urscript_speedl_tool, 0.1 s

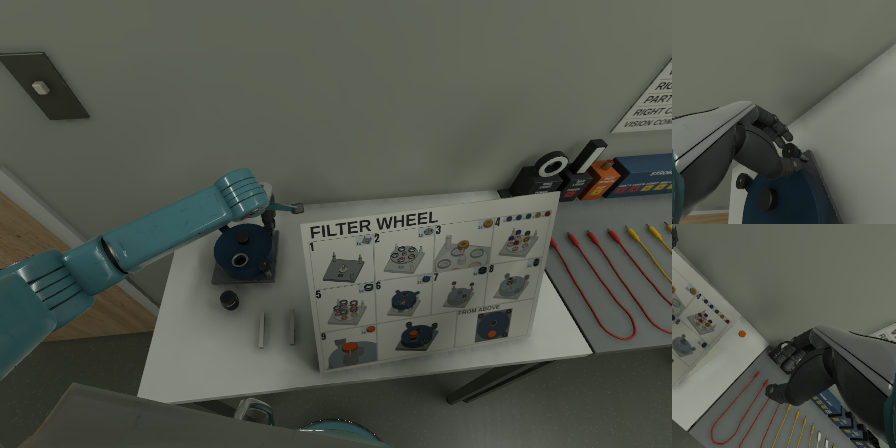R 507 278 260, 0 100 0, -21 0 98, 34, tips 15 22 125, 24 72 125, 6 71 125. L -154 551 440, 1 100 0, 19 -1 -98, 27, tips 15 -26 125, 24 -68 126, 6 -68 125. Base. Head 10 52. Camera 621, 0 79 61, 100 0 0

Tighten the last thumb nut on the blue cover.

speedl(in_tool([0.000, 0.000, 0.000, 0.00, 0.00, 0.00]), a=5) # right
rq_move(163) # right
set_thumb([0.000, 0.000, 0.000]) # right
set_index([0.000, 0.000, 0.000]) # right
set_middle([0.000, 0.000, 0.000]) # right
speedl(in_tool([0.000, 0.000, 0.005, 0.02, 0.00, -1.99]), a=5) # left
rq_move(182) # left
set_thumb([0.000, 0.000, 0.000]) # left
set_index([0.000, 0.000, 0.000]) # left
set_middle([0.000, 0.000, 0.000]) # left
set_base([0.000, 0.000, 0.00])
set_head([0.00, 0.00])
